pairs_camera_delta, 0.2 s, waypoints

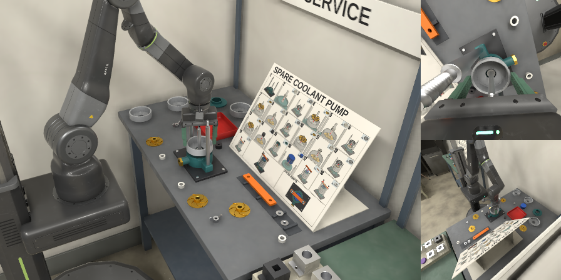R -36 3 1412, -1 83 55, -99 6 -10, 88. Base. Camera 873, 0 -83 -55

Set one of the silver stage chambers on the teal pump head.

position x=+0 y=+5 z=+4 grip=-10
